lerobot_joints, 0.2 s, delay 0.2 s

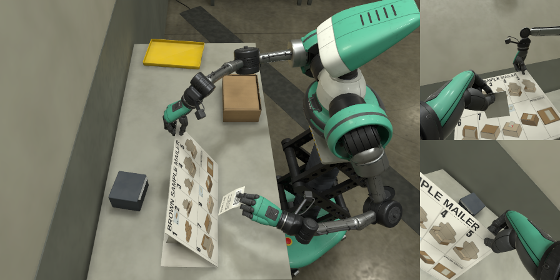R joints 89 0 -62 64 45 -92 52, 598 72 253, -6 0 -100, 100 3 -6, 0, tips 14 37 124, 20 52 125, 4 51 124, -12 49 122, -28 52 109. L joints -26 23 39 127 117 -43 -47, 405 318 206, 66 -60 -45, -58 -2 -82, 0, tips 15 -44 123, 16 -53 125, 6 -45 63, -10 -43 56, -22 -42 50. Torso joints 292. Base. Camera 546 893 1208, -5 -63 -77, -100 8 0
{"right_j1.pos": 89.0, "right_j2.pos": 0.4, "right_j3.pos": -62.4, "right_j4.pos": 64.3, "right_j5.pos": 44.6, "right_j6.pos": -91.8, "right_j7.pos": 51.6, "right_grip.pos": 0, "right_thumb_x.pos": 13.9, "right_thumb_y.pos": 36.8, "right_thumb_z.pos": 124.4, "right_index_x.pos": 20.3, "right_index_y.pos": 51.9, "right_index_z.pos": 125.1, "right_middle_x.pos": 4.4, "right_middle_y.pos": 51.2, "right_middle_z.pos": 123.9, "right_ring_x.pos": -12.3, "right_ring_y.pos": 49.2, "right_ring_z.pos": 122.3, "right_little_x.pos": -28.2, "right_little_y.pos": 52.4, "right_little_z.pos": 109.5, "left_j1.pos": -25.6, "left_j2.pos": 23.1, "left_j3.pos": 38.9, "left_j4.pos": 127.0, "left_j5.pos": 117.1, "left_j6.pos": -42.7, "left_j7.pos": -47.4, "left_grip.pos": 0, "left_thumb_x.pos": 15.1, "left_thumb_y.pos": -43.6, "left_thumb_z.pos": 123.1, "left_index_x.pos": 16.5, "left_index_y.pos": -52.7, "left_index_z.pos": 125.1, "left_middle_x.pos": 6.5, "left_middle_y.pos": -44.8, "left_middle_z.pos": 62.6, "left_ring_x.pos": -10.0, "left_ring_y.pos": -43.1, "left_ring_z.pos": 55.8, "left_little_x.pos": -21.9, "left_little_y.pos": -41.6, "left_little_z.pos": 50.5, "t1.pos": 292.0, "forward.pos": 0.0, "left.pos": 0.0, "turn_left.pos": 0.0}

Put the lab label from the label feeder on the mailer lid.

{"right_j1.pos": 89.2, "right_j2.pos": 0.4, "right_j3.pos": -62.6, "right_j4.pos": 64.7, "right_j5.pos": 44.2, "right_j6.pos": -92.0, "right_j7.pos": 52.1, "right_grip.pos": 4, "right_thumb_x.pos": 13.8, "right_thumb_y.pos": 34.3, "right_thumb_z.pos": 124.4, "right_index_x.pos": 20.5, "right_index_y.pos": 54.4, "right_index_z.pos": 125.5, "right_middle_x.pos": 4.3, "right_middle_y.pos": 54.1, "right_middle_z.pos": 124.1, "right_ring_x.pos": -12.8, "right_ring_y.pos": 50.9, "right_ring_z.pos": 122.5, "right_little_x.pos": -28.7, "right_little_y.pos": 55.4, "right_little_z.pos": 109.7, "left_j1.pos": -25.7, "left_j2.pos": 23.0, "left_j3.pos": 38.9, "left_j4.pos": 127.1, "left_j5.pos": 117.1, "left_j6.pos": -42.8, "left_j7.pos": -47.4, "left_grip.pos": 0, "left_thumb_x.pos": 17.9, "left_thumb_y.pos": -56.1, "left_thumb_z.pos": 118.2, "left_index_x.pos": 21.2, "left_index_y.pos": -29.4, "left_index_z.pos": 113.5, "left_middle_x.pos": 6.4, "left_middle_y.pos": -44.8, "left_middle_z.pos": 61.8, "left_ring_x.pos": -10.1, "left_ring_y.pos": -43.1, "left_ring_z.pos": 55.7, "left_little_x.pos": -22.2, "left_little_y.pos": -41.6, "left_little_z.pos": 50.6, "t1.pos": 292.0, "forward.pos": 0.2, "left.pos": -0.1, "turn_left.pos": 0.0}
